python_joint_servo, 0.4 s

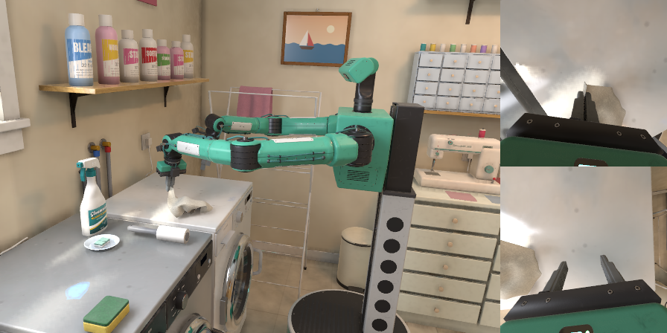R joints 84 10 -79 69 -109 91 56, 728 -2 131, 20 0 -98, 1 -100 1, 64. L joints 88 31 -91 61 91 -73 -11, 799 240 88, 19 -14 -97, -65 -76 -1, 3. Torso joints 619. Camera 148 1584 603, 22 -94 -27, -97 -24 4
right.servo_j([1.468, 0.176, -1.370, 1.199, -1.911, 1.590, 0.976])
right.gripper.move(0.064)
left.servo_j([1.528, 0.534, -1.587, 1.057, 1.587, -1.279, -0.191])
left.gripper.move(0.003)
torso.move(0.619)

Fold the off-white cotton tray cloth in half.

right.servo_j([1.474, 0.176, -1.368, 1.200, -1.907, 1.596, 0.976])
left.servo_j([1.543, 0.532, -1.601, 1.054, 1.603, -1.282, -0.192])
left.gripper.move(0.000)
torso.move(0.615)
